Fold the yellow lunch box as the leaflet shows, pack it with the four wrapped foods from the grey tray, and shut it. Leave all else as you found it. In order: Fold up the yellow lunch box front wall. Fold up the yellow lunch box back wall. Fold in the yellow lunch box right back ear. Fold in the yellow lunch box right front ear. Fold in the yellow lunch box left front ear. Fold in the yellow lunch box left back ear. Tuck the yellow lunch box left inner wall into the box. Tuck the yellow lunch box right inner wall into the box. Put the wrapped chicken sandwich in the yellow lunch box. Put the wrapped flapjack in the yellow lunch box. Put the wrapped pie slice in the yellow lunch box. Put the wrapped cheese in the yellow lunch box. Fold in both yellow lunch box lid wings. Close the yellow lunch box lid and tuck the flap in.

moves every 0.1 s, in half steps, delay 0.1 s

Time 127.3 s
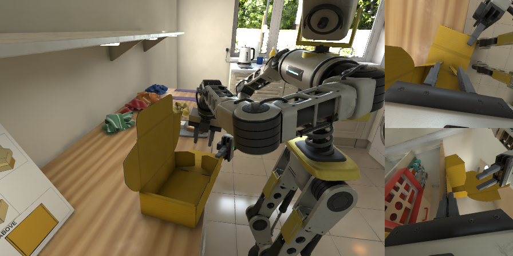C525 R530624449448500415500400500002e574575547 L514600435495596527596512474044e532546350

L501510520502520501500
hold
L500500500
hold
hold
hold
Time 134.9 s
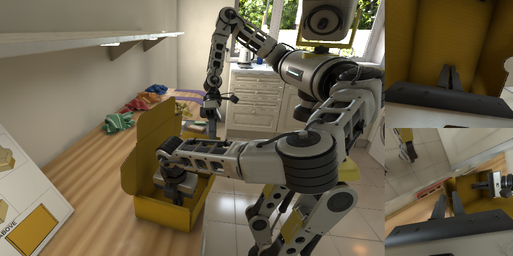C525 R522594430506584446471450418022e538494505 L495623382506596528594505465005e549551327

R490486481533502489504
R488488477535504499500
R488490471536506505508
R488490465536506505500e539474388
R487490463534504506510e534492403
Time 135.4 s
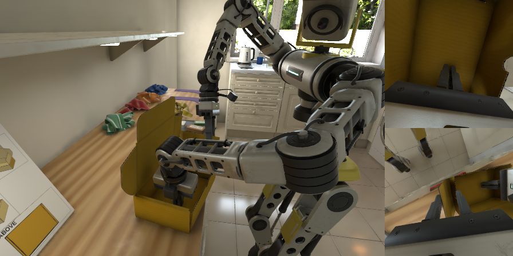C525 R520591424505596474468477408035e546484476 L495623382505596528594505465005e549551327

R483490459530502508500e524506418
R483492456526502507500
R486496464e507514461
R490502475500500503500
R490504481496498502506
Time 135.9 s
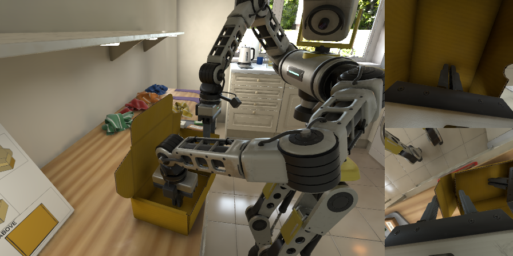C525 R518589419502600495466496406048e550485462 L494622380505596526594505465005e549550327

hold
R492504482493498502500
R492504482
hold
hold
R494512489488498505500e486500522
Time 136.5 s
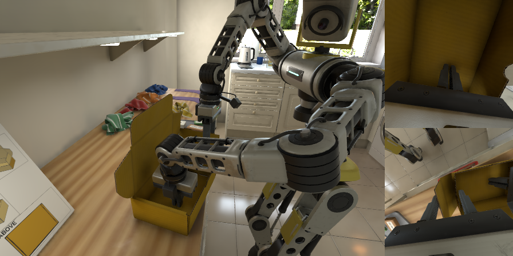C525 R518589419501600496466496406048e551485461 L494622380505596526594505465005e549550327

R496520499479500509500
R499522504477502509500e480496544
R501518508478502510500e483498544
R504516511481502510500e486498541
R505514515482502508500
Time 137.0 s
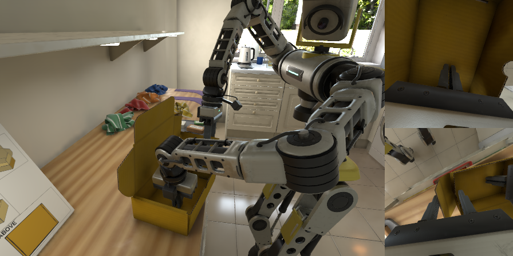C525 R519594422493598480465479409044e547484471 L494623381505596527594505465005e549551327

R508514518482502508500
R507514517483504507500
R505510510489502504500
hold
hold
